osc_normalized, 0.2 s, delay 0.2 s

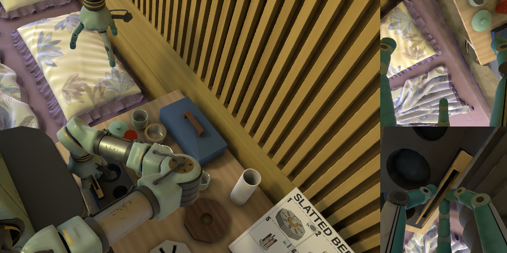R 268 64 819, 0 0 -100, -100 5 0, 11, tips 0 -20 147, 8 7 144, -9 7 144. L 469 360 1023, 0 0 -100, 0 -100 0, 142, tips 0 82 147, 71 -41 147, -71 -41 147. Camera 182 -389 1741, 41 40 -82, 81 -57 13

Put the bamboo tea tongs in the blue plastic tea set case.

[-0.005, -0.002, -0.019, -0.001, 0.001, 0.014, 0.99, 0.000, 0.000, 0.000, 0.000, 0.000, 0.000, 0.000, 0.000, 0.000, 0.000, 0.000, 0.000, 0.000, 0.000, 0.000, -1.00, 0.000, 0.000, 0.000, 0.000, 0.000, 0.000, 0.000, 0.000, 0.000]
